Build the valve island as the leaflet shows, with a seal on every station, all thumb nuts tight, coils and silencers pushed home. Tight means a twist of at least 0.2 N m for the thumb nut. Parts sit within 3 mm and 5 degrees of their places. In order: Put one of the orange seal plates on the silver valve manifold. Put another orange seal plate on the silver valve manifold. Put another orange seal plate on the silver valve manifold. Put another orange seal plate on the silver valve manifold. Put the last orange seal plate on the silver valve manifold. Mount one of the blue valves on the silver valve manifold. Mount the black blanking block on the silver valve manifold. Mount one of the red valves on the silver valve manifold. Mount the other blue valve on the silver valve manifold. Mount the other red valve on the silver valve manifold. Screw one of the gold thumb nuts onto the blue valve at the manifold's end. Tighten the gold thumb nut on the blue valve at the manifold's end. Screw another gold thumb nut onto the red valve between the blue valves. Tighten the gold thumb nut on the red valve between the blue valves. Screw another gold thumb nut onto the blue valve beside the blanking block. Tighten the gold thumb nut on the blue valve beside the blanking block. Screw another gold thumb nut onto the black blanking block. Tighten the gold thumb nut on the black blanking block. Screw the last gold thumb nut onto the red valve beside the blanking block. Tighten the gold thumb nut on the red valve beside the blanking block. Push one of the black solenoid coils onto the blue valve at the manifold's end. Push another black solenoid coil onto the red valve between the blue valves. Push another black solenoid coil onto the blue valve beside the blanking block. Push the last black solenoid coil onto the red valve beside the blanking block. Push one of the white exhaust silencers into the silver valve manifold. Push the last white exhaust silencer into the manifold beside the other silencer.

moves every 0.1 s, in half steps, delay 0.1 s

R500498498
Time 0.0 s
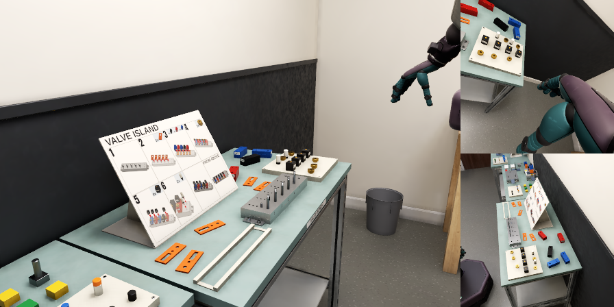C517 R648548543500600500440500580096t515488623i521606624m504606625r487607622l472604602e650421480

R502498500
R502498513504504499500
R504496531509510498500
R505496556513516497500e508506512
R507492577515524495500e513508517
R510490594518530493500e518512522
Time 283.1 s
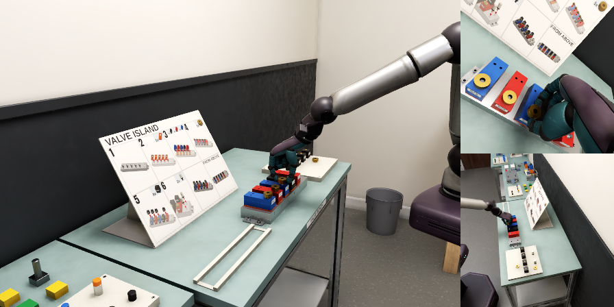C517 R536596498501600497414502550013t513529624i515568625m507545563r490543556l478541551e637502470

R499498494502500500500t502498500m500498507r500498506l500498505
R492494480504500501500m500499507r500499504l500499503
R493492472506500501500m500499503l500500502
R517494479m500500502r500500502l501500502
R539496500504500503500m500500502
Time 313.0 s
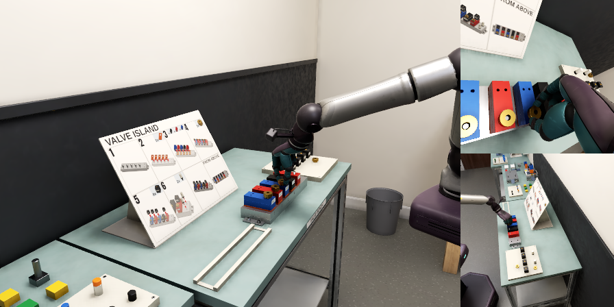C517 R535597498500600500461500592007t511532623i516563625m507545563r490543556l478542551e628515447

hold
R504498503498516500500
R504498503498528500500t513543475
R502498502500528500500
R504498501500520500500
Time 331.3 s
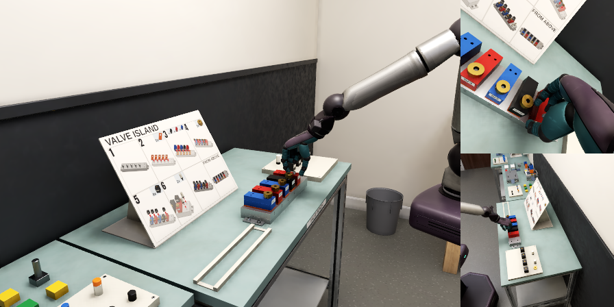C517 R547595512499600500414500550015t515526624i515568625m507543574r490540566l479539559e644498475

R440500465i500501501
R455498450
R483498445t506505500e493508466
R511496455t509511500e516500473
R546498483t504508499
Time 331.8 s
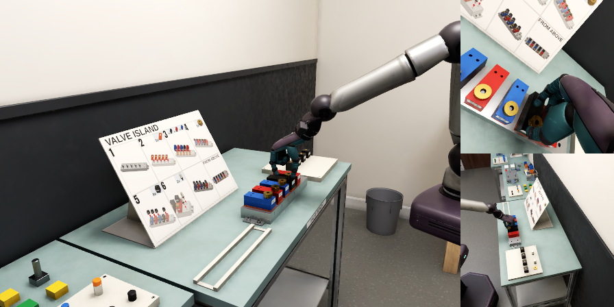C517 R537595507500600500413500550020t513520625i515568626m507543574r490540566l479539559e637502472

R567498512t501502500
R566498536t499499500
R551500551
R525502556
R493500544i500487498
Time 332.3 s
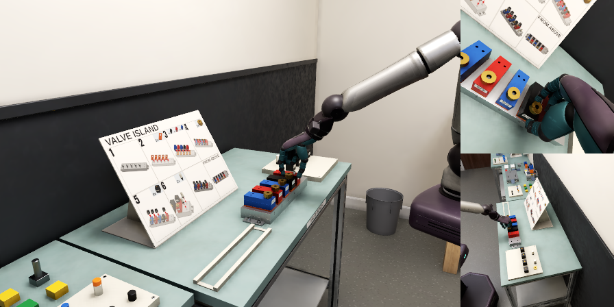C517 R547595510499600500413499550018t516526625i515575627m507543574r490540566l479539559e645498474

R456498516
R437500489i500499500
R440500465
R455498450i500502500
R483498445t505506500
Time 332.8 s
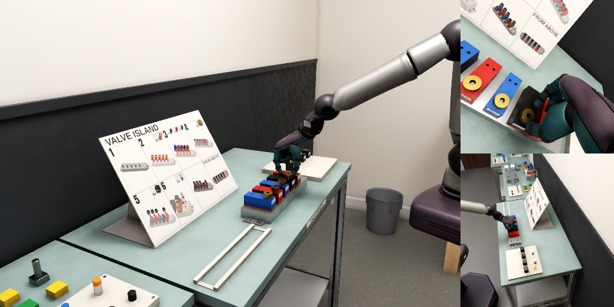C517 R540595512500600500414500550020t510520625i515567626m507543574r490540566l479539559e638501474

R511498457t508512499
R548498485
R567498510t501501499
R566498536t499499500
R549500549
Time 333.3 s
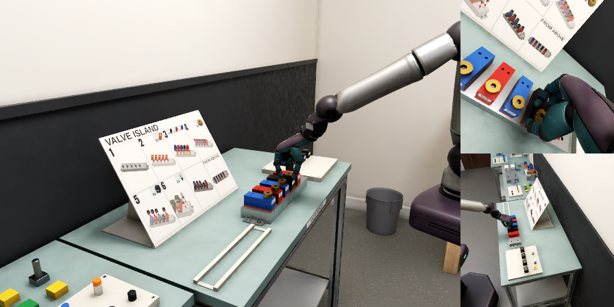C517 R543595505499600500413499550015t516527624i516571626m507543574r490540566l479539559e643499472

R525502558i499493499
R493500544i499487498
R458498516i500494499
R437500489i500499500
R440500465
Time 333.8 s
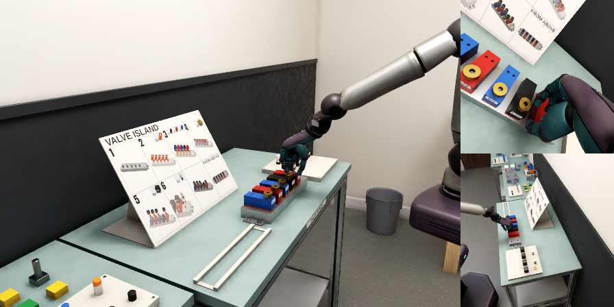C517 R545595513500600500414500550014t515526624i515566625m507543574r490540566l479539559e642499475

R452498454i500501500
R468498457i500501500
Rt509511499
Rt505511499
Rt501503500
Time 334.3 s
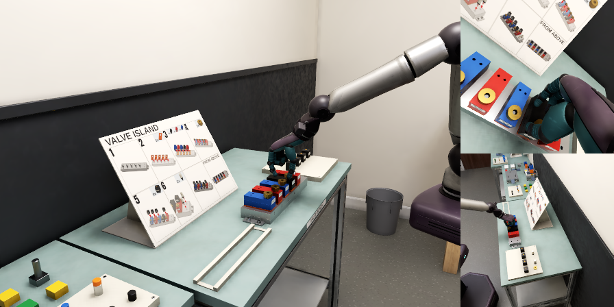C517 R536595506500600500413500550016t515524624i515568625m507543574r490540566l479539559e636502471

Rt499499500
R502498498
R510498492
R524498482
R544498486
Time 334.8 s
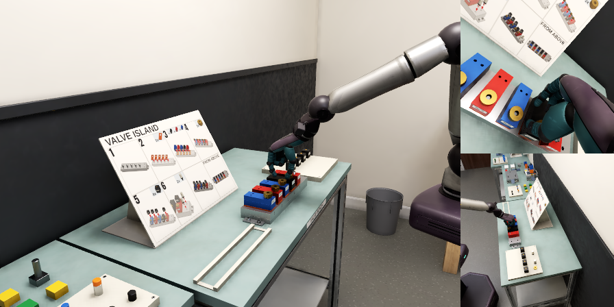C517 R536595506500600500414500550015t515526624i515568625m507543574r490540566l479539559e636502471

R563498501e549482500
R569498524
R562500545
R538500555
R512504553i499489499
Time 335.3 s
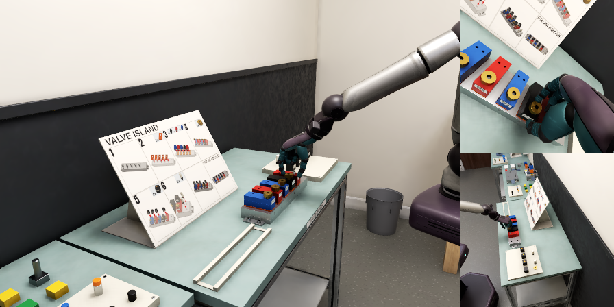C517 R546595508499600500413499550020t515526624i515578626m507543574r490540566l479539559e644499472

R474500529i501489499
R442498505i500497500
R435498477i500501500
R444498456
R468498447i500501500
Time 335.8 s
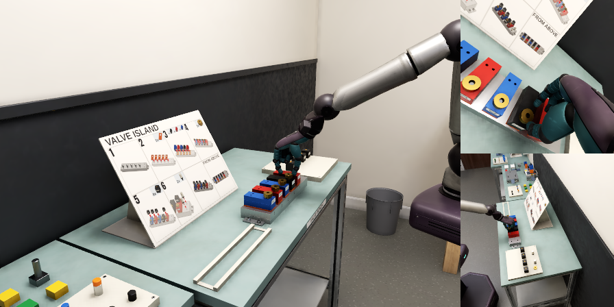C517 R540595512500600500414500550019t510521624i515567625m507543574r490540566l479539559e639501474

R497498446t508508500
R529500469t507512499
R560498496t502504500
R569498524t500501500
R562498545t499499500
